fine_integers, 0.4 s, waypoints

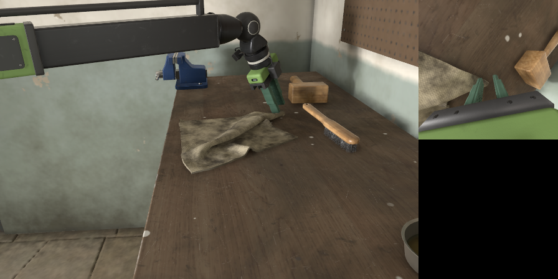R 954 441 910, 39 19 -90, 53 76 39, 28. Camera 737 -536 1227, 1 92 -39, 100 -3 -4
95393,44087,91033,8893,26440,4439,2768

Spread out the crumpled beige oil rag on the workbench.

95424,44103,97028,8870,26402,4436,2767
